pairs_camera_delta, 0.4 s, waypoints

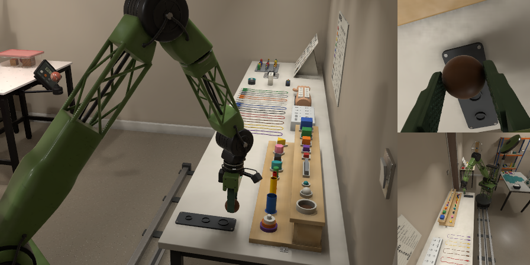R 109 243 1375, 0 92 39, -23 38 -90, 46. Base. Camera 826, 0 -92 -38

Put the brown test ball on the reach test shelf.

position x=+122 y=-45 z=-61 rotation rx=-0.1 ry=+0.0 rz=+0.0 grip=-7 | base forward=+0 left=+0 turn_left=+0.0
